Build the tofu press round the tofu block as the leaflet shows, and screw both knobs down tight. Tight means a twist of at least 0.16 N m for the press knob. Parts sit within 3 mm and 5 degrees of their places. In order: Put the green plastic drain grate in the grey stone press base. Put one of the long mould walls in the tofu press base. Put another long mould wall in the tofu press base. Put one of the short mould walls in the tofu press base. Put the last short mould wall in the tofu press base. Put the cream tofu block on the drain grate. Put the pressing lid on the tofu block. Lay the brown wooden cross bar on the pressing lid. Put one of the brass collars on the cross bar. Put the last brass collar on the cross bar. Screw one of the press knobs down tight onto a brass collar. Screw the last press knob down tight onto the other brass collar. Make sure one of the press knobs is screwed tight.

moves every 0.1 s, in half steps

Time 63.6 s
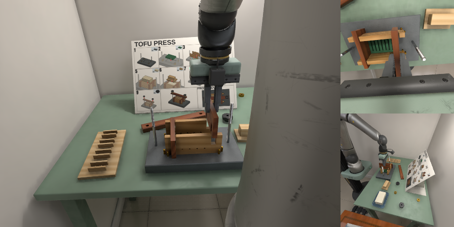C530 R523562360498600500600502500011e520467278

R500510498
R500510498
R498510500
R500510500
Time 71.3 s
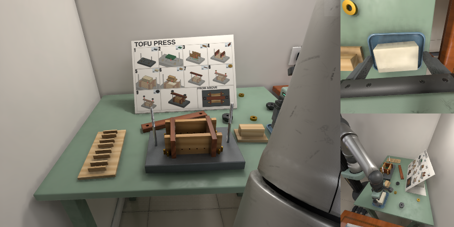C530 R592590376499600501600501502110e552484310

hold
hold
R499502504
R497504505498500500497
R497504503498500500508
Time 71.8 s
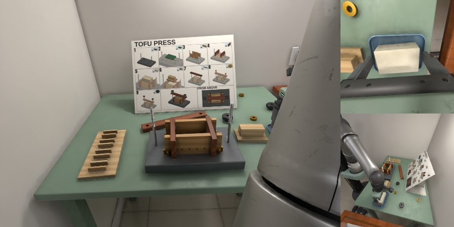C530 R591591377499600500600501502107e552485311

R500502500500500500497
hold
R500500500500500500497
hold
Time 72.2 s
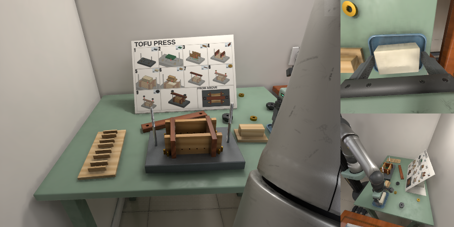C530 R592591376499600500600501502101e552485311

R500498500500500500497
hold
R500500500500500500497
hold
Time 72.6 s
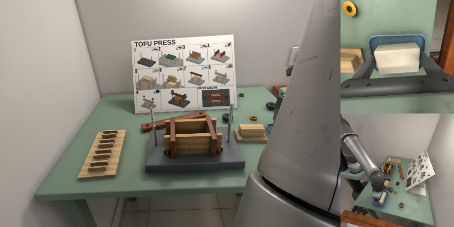C530 R592591376499600500600501502095e552485311

R500500500500500500497
hold
R500500500500500500497
hold
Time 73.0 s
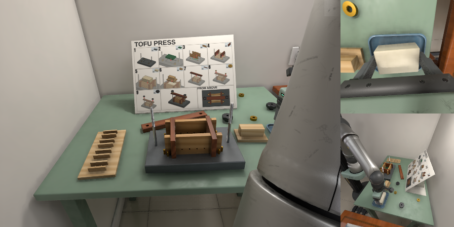C530 R592591376499600500600501502089e552485311

R500500500500500500497
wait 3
R500498500
R500496500
R502490500
R501486502
R500484502
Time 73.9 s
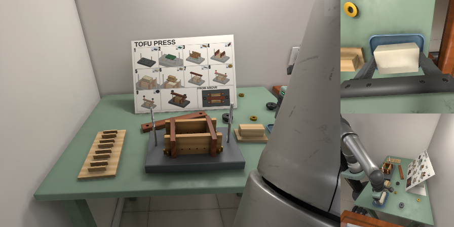C530 R592589377499600500600501502088e552484310

R498482500
R500482500
R500486500
R498490500
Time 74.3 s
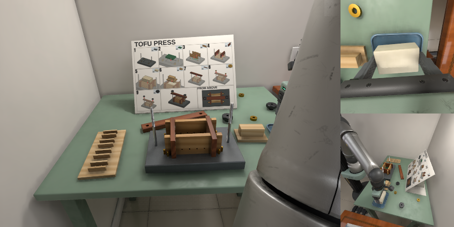C530 R592586377499600500600501502088e551483309

R498492500
hold
hold
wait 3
R498496500
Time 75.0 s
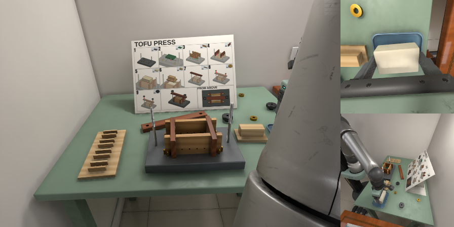C530 R591585377499600500600501502088e550483309

R498492500
R494486499
R490482500
R486476499
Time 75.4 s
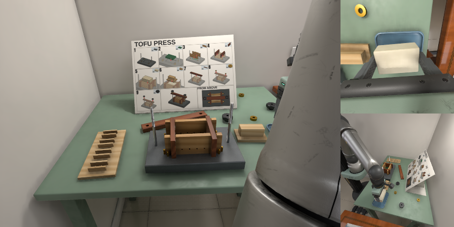C530 R590583377499600500600501502088e549482308

R484470498
R482464500
R477460501
R471458501
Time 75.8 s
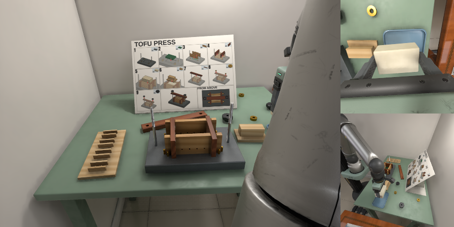C530 R586575376499600500600501502088e546479305

R465462502
R461472499
R456482496
R451486499
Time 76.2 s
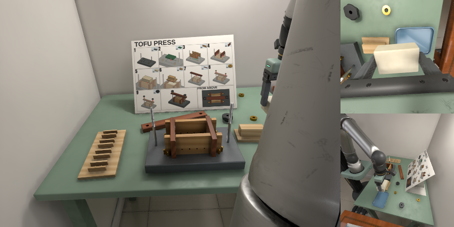C530 R576568376499600500600501502088e540476301

R449488500
R449488498
R451486499
R451488501
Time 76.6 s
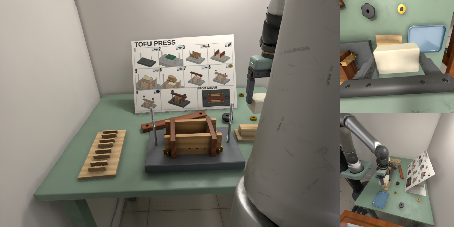C530 R565566376499600500600501502088e536474298

R451492501
R449490500500502500500
R445490497
R445490497
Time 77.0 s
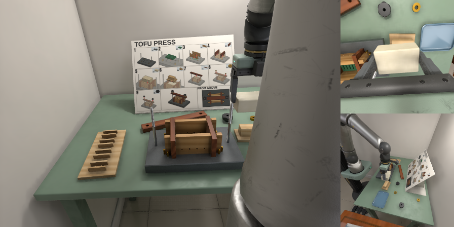C530 R553564376499600500600501501088e531472295

R448492496
R449496498
R449496500
R449498498
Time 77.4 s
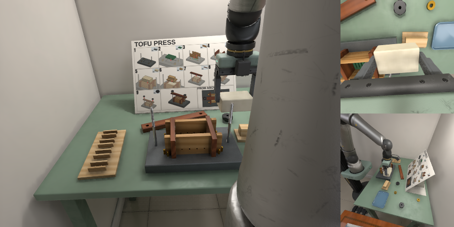C530 R541563375499600500600501501088e528471293

R450500496
R449500500
R446498502
R445498499
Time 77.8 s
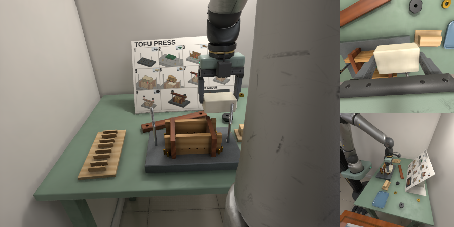C530 R531563375499600500600501501088e525471292

R443498497
R444498495
R448500496
R452500493
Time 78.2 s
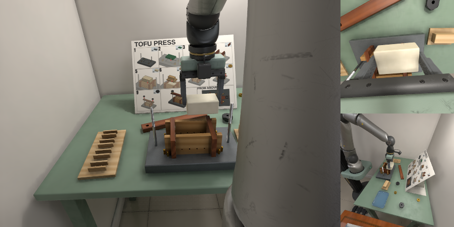C530 R517564374499600500600501501088e522470292

R458500488
R464500477
R475500467
R486498462
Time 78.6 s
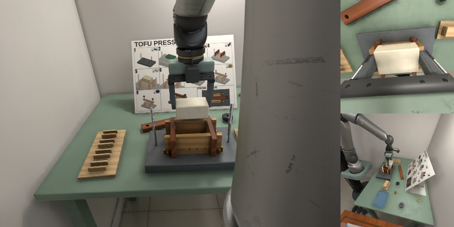C530 R510564369499600500600501501088e520469288

R495500460
R501502463
R502502467
R501506480
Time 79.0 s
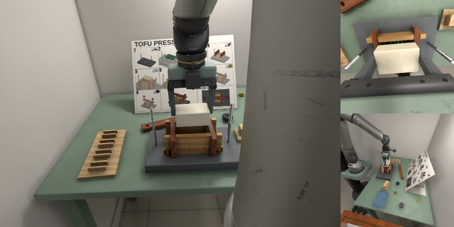C530 R510564361499600500600501501088e519468280

R500510490
R500510498
R500506500
hold
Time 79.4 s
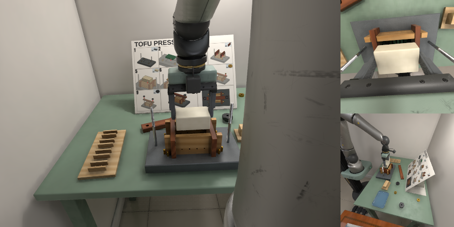C530 R510567360499600500600501501088e519468280

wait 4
R500500500
R500502500
R500504502
R499504504
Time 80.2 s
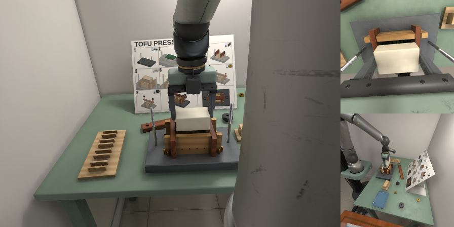C530 R510567361499600500600501501088e519468281

R499506504501502502500
R500508502
R500508498500500500500
R500508498
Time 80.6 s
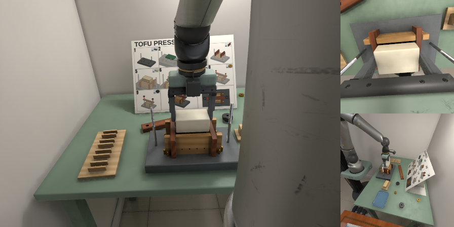C530 R510569361498600501600502500088e519468282

R500508498
R500506500
R500506502
R500508502
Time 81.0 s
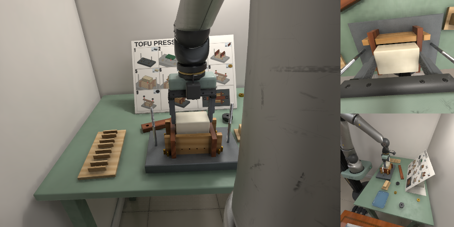C530 R510571361498600501600502500088e519468283

R500508500
R502506500
R502506500
R500508500
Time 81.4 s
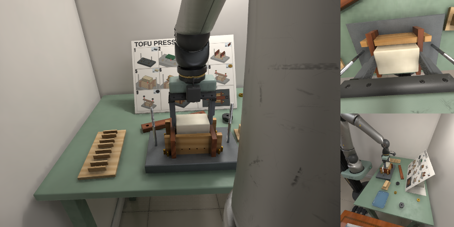C530 R510573361498600500600502500088e520468284

R498508500
R498506500
R500504500
R500504500
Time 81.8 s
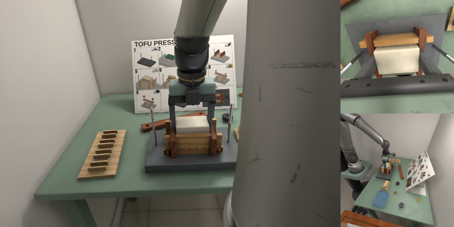C530 R510574361498600500600502500088e520469285

hold
R500498500
hold
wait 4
R500500500500500500510
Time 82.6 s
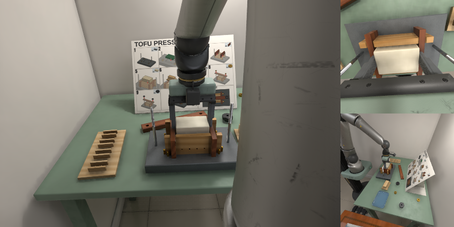C530 R510574361498600500600502500089e520469285

hold
hold
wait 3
R500496500
R500490500
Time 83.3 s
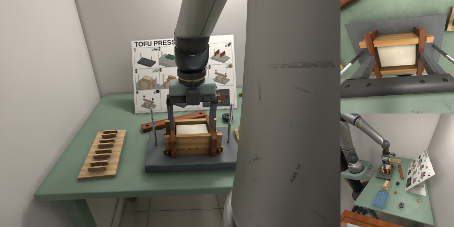C530 R510574361498600500600502500098e520469285

R500480500
R501474506500500500497
R499476520500500500508
R499484537500500500508
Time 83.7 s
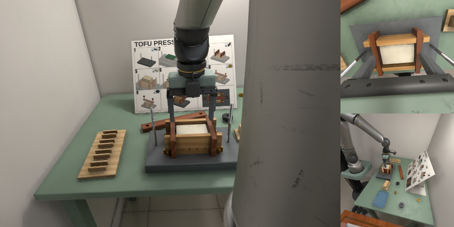C530 R510570362498600500600502500095e520468284

R505492550500500500508
R516498555
R535502543500502500497
R552502525
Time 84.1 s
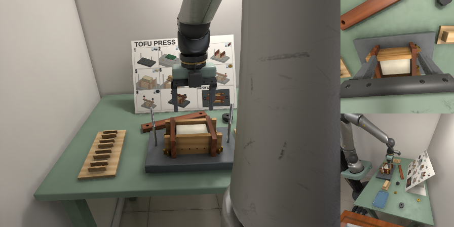C530 R514568374498600500600502500090e522471293

R565502511500502500497
R573504503500504500500
R576502500500504500500
R577500498500504498500
